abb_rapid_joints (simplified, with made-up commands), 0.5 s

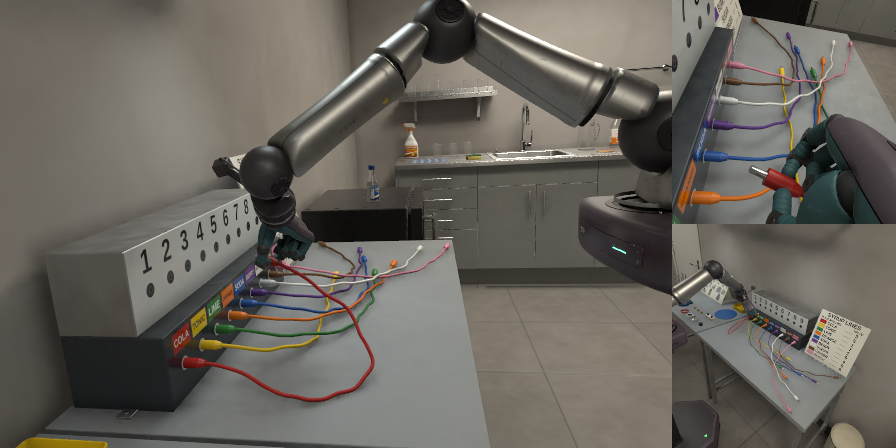R joints 13 60 31 71 107 -78 -17, 671 -99 160, 37 -17 -91, -44 -90 -1, 2, tips 17 34 106, 18 58 108, 7 45 63, -10 42 56, -22 41 51. Torso joints 805. Base. Camera 486 750 416, 7 -97 -21, -100 -6 -7
MoveAbsJ [12.8,60.4,30.8,70.5,107.2,-78.2,-17.0], v10, fine, tool0;
g_MoveTo 2.3;
Set_thumb [17.5,34.0,105.7];
Set_index [18.3,58.0,107.8];
Set_middle [6.6,44.7,63.5];
Set_ring [-10.2,41.8,56.0];
Set_little [-21.7,41.4,51.2];
Set_torso [805.3];
Set_base [0.0,0.0,0.0];

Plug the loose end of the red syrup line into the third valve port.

MoveAbsJ [9.2,67.2,31.4,56.9,100.3,-70.4,-32.7], v200, fine, tool0;
g_MoveTo 0.0;
Set_thumb [19.6,50.5,97.0];
Set_index [22.3,41.0,95.8];
Set_middle [6.6,44.7,62.5];
Set_ring [-10.5,42.0,55.7];
Set_little [-21.2,41.4,51.2];
Set_base [0.2,0.0,0.0];
